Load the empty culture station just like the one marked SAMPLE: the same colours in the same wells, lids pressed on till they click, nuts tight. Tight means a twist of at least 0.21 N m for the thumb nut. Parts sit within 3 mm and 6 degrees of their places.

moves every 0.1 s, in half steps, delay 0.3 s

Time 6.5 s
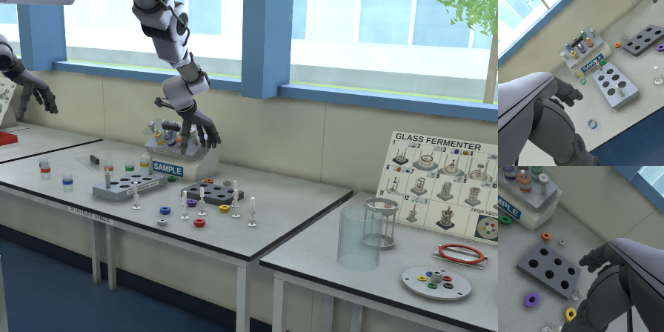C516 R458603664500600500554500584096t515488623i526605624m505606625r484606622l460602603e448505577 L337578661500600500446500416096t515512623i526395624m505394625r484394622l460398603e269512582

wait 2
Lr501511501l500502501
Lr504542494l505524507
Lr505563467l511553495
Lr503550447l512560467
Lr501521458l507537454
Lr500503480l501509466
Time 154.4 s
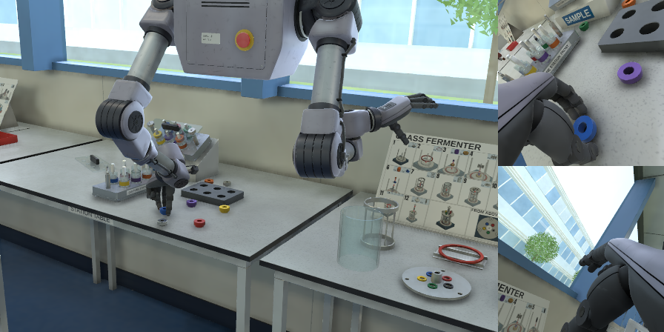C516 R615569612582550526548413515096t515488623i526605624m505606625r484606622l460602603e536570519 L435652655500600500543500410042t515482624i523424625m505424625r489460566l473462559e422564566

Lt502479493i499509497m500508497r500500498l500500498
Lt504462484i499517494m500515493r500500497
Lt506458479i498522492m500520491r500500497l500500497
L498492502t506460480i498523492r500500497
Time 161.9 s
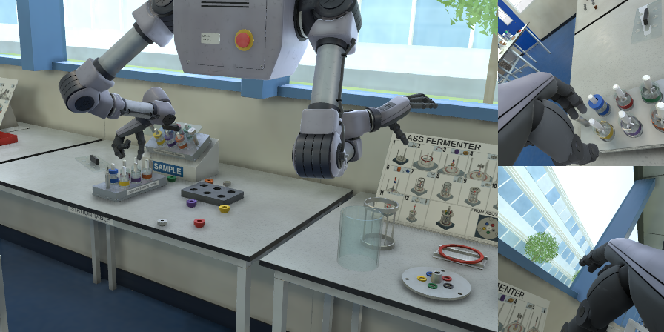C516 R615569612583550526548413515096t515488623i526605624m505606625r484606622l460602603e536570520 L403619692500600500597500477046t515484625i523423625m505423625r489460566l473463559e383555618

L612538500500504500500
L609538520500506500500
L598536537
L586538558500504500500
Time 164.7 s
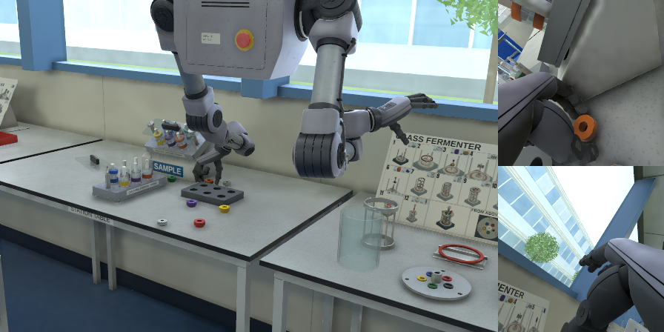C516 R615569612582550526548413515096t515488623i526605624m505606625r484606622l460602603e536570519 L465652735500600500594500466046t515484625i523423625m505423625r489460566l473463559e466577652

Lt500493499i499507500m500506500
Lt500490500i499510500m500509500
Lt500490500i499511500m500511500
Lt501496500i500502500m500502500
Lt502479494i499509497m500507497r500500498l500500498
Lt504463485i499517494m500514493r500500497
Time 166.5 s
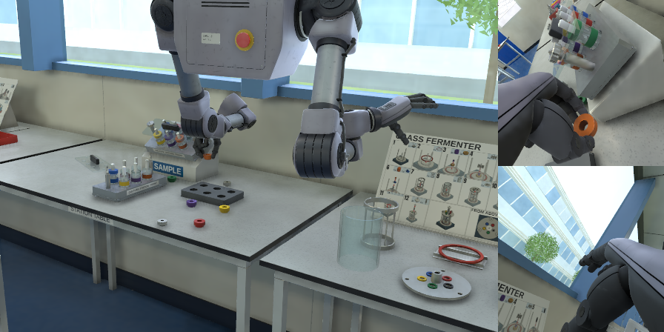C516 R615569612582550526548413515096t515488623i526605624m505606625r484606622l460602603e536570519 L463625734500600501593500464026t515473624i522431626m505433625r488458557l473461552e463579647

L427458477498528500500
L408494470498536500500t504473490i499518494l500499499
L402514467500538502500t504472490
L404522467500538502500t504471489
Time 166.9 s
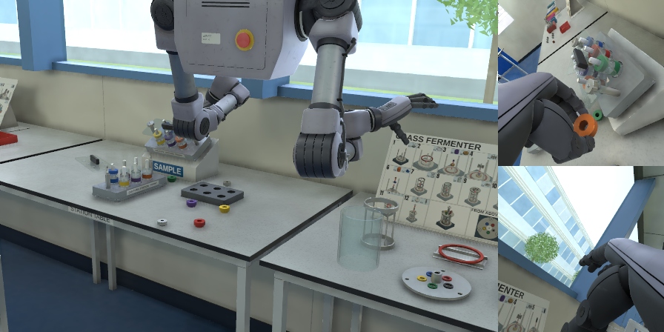C516 R615569612582550527548413515096t515488623i526605624m505606625r484606622l460602603e536570519 L456605732500600501589500454026t515473624i522431626m505433625r488457556l472460551e457581646

L404526471500540500500t504470489i498519494m500513495
L402526473500540500500
L398526473500540500500t504469488
L408532474500536498500
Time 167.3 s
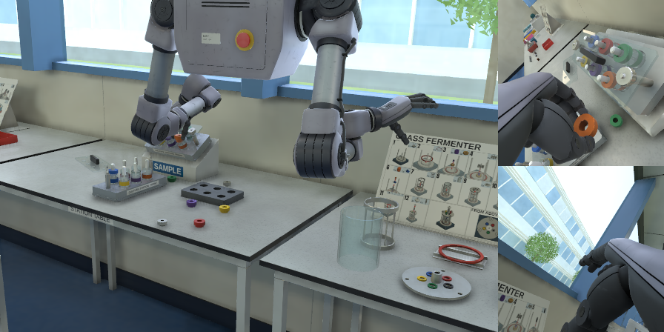C516 R615569612582550527548413515096t515488623i526605624m505606625r484606622l460602603e536570519 L436608725499600500573501431026t515473624i522431625m505433625r488457556l472460551e429581635

L419542478500532498500
L443548484500524498500t505470489
L470546492500512498500
L486534497
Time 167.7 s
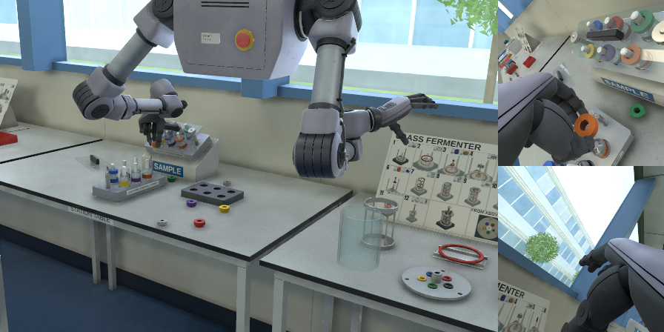C516 R615569612582550527548413515096t515488623i526605624m505606625r484606622l460602603e536570519 L415615719499600500551500414025t514473624i522431625m505434625r488457556l472460551e390562627

L496516500
Lt503478493i499515496m500507497
Lt503480494i499514496m500506498
hold
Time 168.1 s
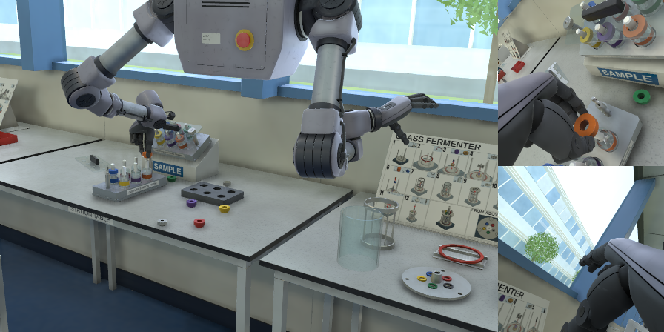C516 R615569612582550526548413515096t515488623i526605624m505606625r484606622l460602603e536570519 L409623718500600500543500410025t515473624i522431625m505435625r488457556l472460551e382553625

hold
L498502498t503478493m500507497
L498506498t503476492i499516495m500508497
L498510498t503474491m500509496
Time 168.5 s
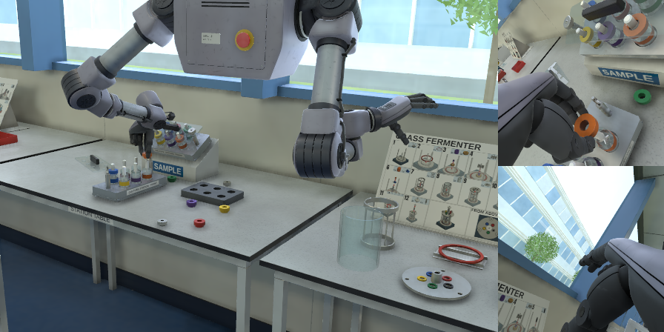C516 R615569612582550526548413515096t515488623i526605624m505606625r484606622l460602603e536570519 L409623718500600500543500410026t515474624i522431626m505434625r488457556l472460551e383554625

L500518500t504473491i499517495
L500526500m500510497
L500532498
L502534496m500509497
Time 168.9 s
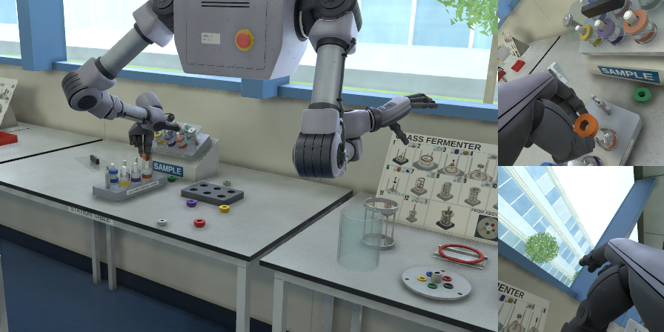C516 R615569612582550526548413515096t515488623i526605624m505606625r484606622l460602603e536570519 L409625717500600500543500410026t515473624i522431625m505434624r488457556l472460551e383555624

L500532498
L500528500t503474491
L500520500
L502516500t503475492m500508497
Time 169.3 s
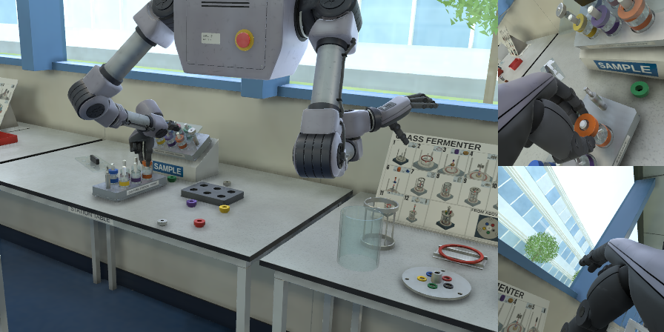C516 R615569612582550526548413515096t515488623i526605624m505606625r484606622l460602603e536570519 L409632717500600500543500410026t515473624i522431625m505435625r488457556l472460551e388561622

L500514500
L500514498t504472490i499518495m500510496
L502516498t505469488i498519494m500511495
L502516498t505465486i498521493m500513495
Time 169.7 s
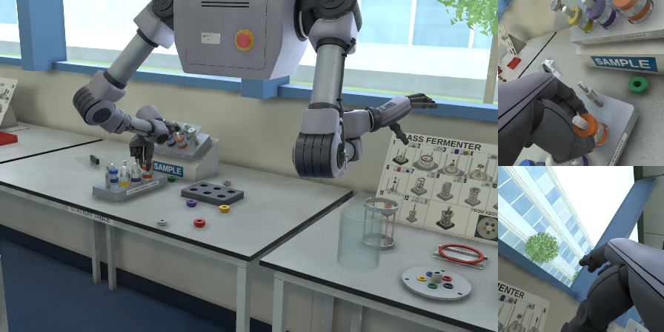C516 R615569612582550526548413515096t515488623i526605624m505606625r484606622l460602603e536570519 L409635717500600500543500410026t514473624i522431625m505435625r488457556l472460551e392564621

L500514496t506465485
L500510494t505463485i498520494m500515494
L500506494t505464485m500514494
L502498496t505465486i498519494
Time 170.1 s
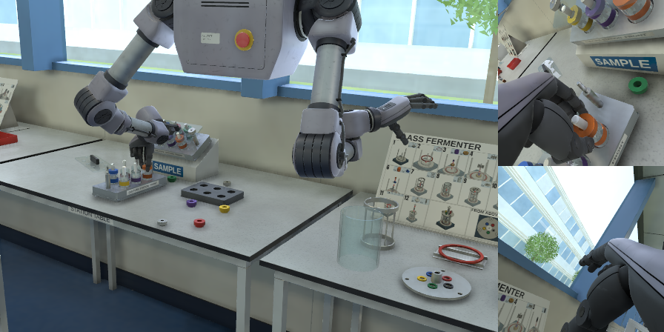C516 R615569613582550526548413515096t515488623i526605624m505606625r484606622l460602603e536570519 L409636718499600501543501410025t514473624i522432625m505435624r488457556l472460551e393565621

L502496498t505467487m500513494
Lt505469488i499518494
Lt505474491i499516496m500510496
Lt504481494i499512497m500507497
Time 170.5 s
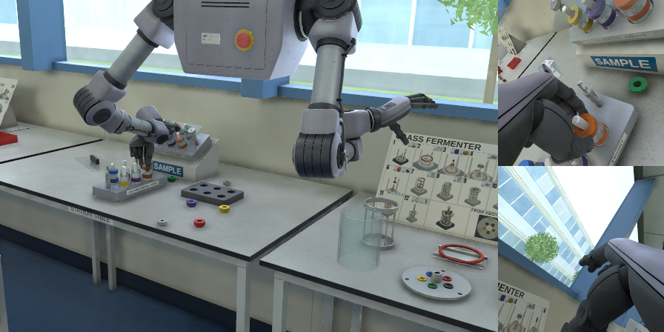C516 R615569612582550526548413515096t515488623i526605624m505606625r484606622l460602603e536570519 L409635717500600500543500410025t513473624i522432625m505435624r488457556l472460551e392564621

hold
Lt501490498i499506499m500504499
Lt499500500i500501500m500501500
Lt499500500i500500499m500499500
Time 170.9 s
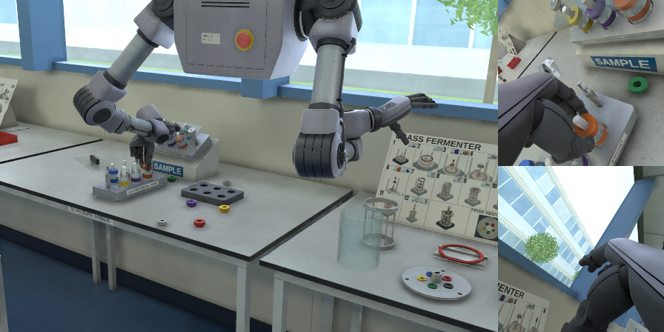C516 R615569612582550526548413515096t515488623i526605624m505606625r484606622l460602603e536570519 L409635717500600500543500410026t514473624i522431626m505435624r488457556l472460551e392564621

Li500499500
Lt500500499
Li500499500m500499500
Lt500505500i500496500m500495500
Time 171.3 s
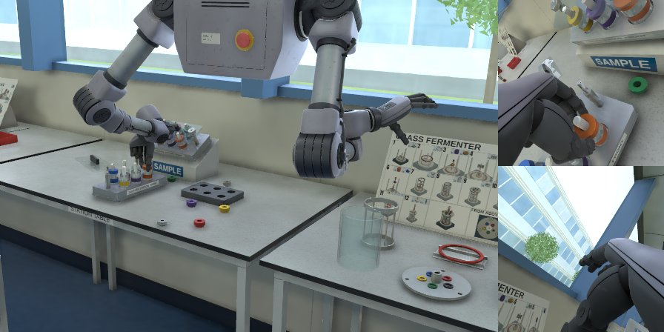C516 R615569612582550526548413515096t515488623i526605624m505606625r484606622l460602603e536570519 L409635717500600500543500410029t513476624i523430625m505433625r488457556l472460551e392564621

Lt501509500i501491499m500490500r500502505l500501504
Li501493500m500490501r500503506
Lt501504501i500497500m500495501r500502508l500501504
Li500501500l500501504
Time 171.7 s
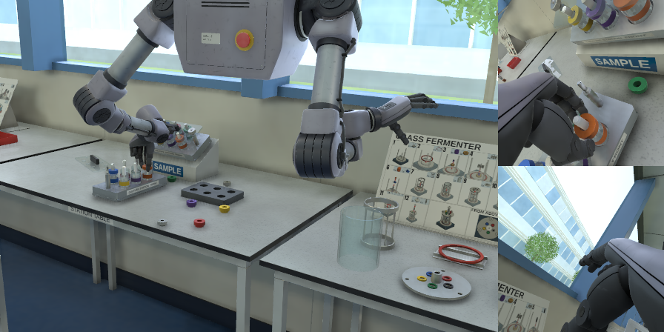C516 R615569612582550526548413515096t515488623i526605624m505606625r484606622l460602603e536570519 L409635717500600500543500410035t513478624i523427626m505430624r488457556l472460551e392564621

Lt501499500i500502500r500500504l500501504
L500492500l500501504
L500478500l500501502
L504460504500498500500
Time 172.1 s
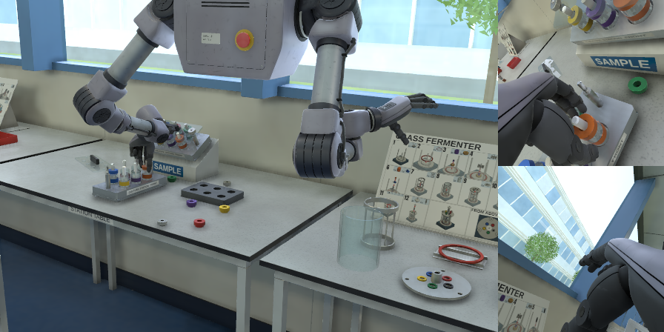C516 R615569612582550526548413515096t515488623i526605624m505606625r484606622l460602603e536570519 L409635717500600500543500410047t514484625i523422625m505423625r489460564l473461557e392564621

L509442509500496500500
L524442528500488500500
L545454551500476500500
L561484568500468500500
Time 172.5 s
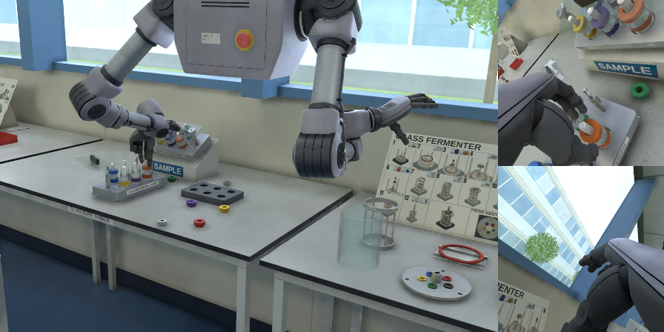C516 R615569612582550526548413515096t515488623i526605624m505606625r484606622l460602603e536570519 L410629718500600500544500410045t515483624i523423625m505423625r489460566l473462559e389561622

L565516575500466500500
L557546570500468500500
L548570559500474500500
L537584543500480500500
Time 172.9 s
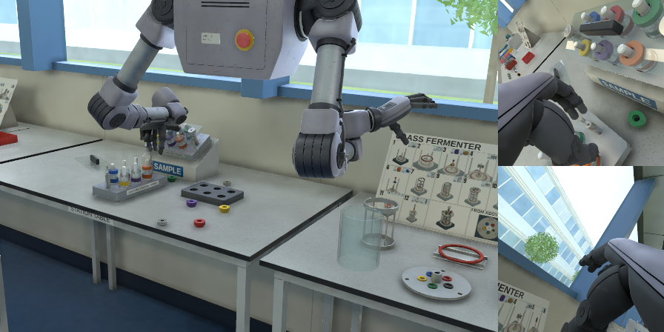C516 R615569612583550526547413515096t515488623i526605624m505606625r484606622l460602603e536570520 L419622729500600500560500420045t515483624i523423625m505423625r489460566l473462559e400569630

L526584528500488502500
L513574515500494502500
L504558504
L500538500
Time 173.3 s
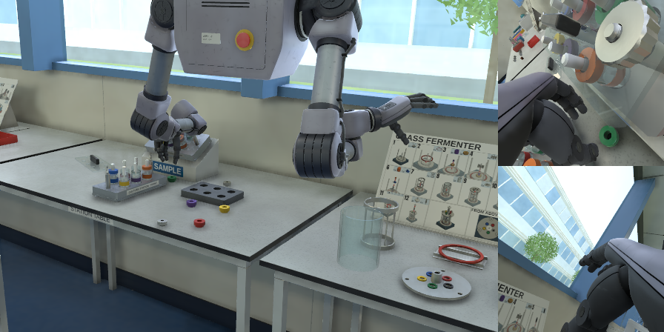C516 R615569612583550526547413515096t515488623i526605624m505606625r484606622l460602603e536570520 L428636740501600500573499431045t515483624i523423625m505423625r489460566l473462559e427579642

L500518498
hold
hold
hold
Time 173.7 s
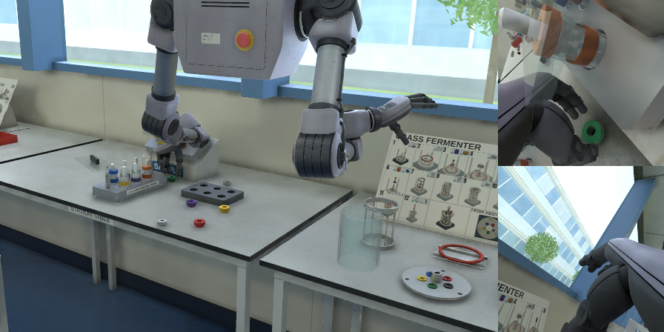C516 R615569612582550526548413515096t515488623i526605624m505606625r484606622l460602603e536570519 L429647742500600500574500433045t515483624i523423625m505423625r489460566l473462559e434579646

L500508500
L498516500502498500500
L498520500
L498520500
L500516502
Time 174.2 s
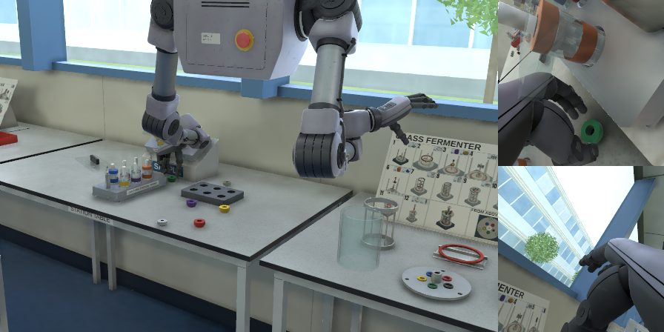C516 R615569612582550526548413515096t515488623i526605624m505606625r484606622l460602603e536570519 L429648741500600500574500433045t515483624i523423625m505423625r489460566l473462559e435580646

L500510502
L500506500
hold
hold
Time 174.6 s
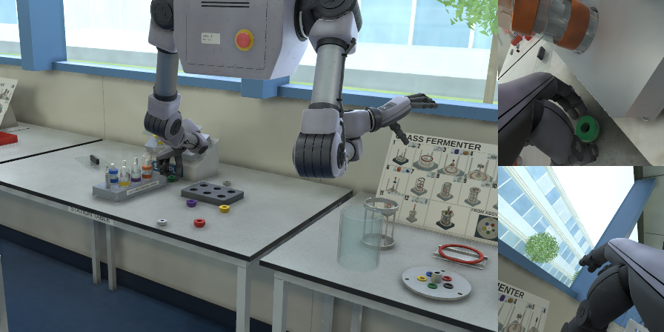C516 R615569612582550526548413515096t515488623i526605624m505606625r484606622l460602603e536570519 L429652742500600501574501433045t515483624i523423625m505423625r489460566l473462559e436580647

hold
Lt500497500i500504500m500504500
Lt500494500i499507500m500507500
Lt500491500i499510500m500510500
Lt500489500i500505500
